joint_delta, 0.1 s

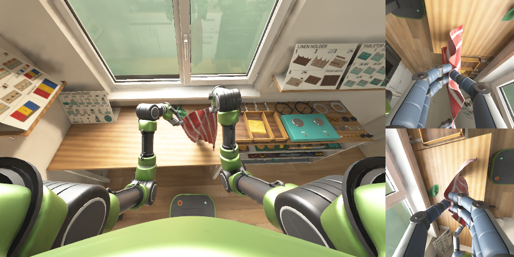R joints -16 16 132 -11 -91 -168, 558 -107 1294, 30 7 -95, -95 1 -30, 0, tips 0 -5 146, 12 6 147, -12 5 147. L joints -5 7 122 20 -80 -157, 536 73 1197, 5 -54 -84, 100 3 4, 0, tips 0 6 146, 12 -4 147, -12 -3 148. Torso joints 825. Base. Head 0 58. Camera 103 0 1816, 53 0 -85, 0 -100 0

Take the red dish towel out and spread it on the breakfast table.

R509497501516472494500t500531479i500474485m500475486 L469530545396428484500t500488494i500510495m500511494 B500500500
